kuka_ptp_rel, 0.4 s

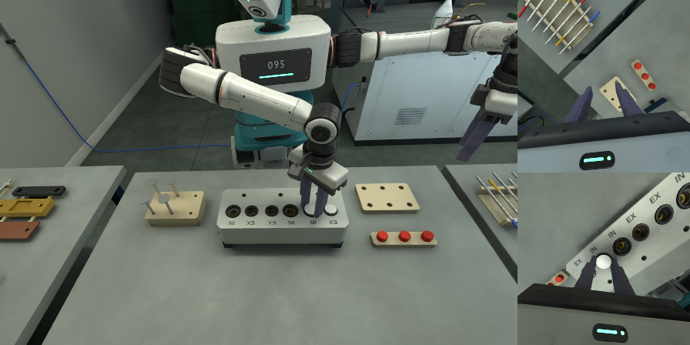R joints 110 -1 -112 73 -64 75 -58, 477 44 135, 0 0 -100, -82 -57 0, 34. L joints 111 75 -94 96 -83 106 -107, 417 445 228, 0 0 -100, 78 -63 0, 55. Torso joints 341. Base. Camera 858 -93 664, -71 1 -71, 9 99 -7

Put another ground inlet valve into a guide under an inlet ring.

R: PTP_REL {A1 0.25, A2 0.12, A3 0.16, A4 0.13, A5 0.13, A6 0.22, A7 0.02}
R: GRIP(49.5)
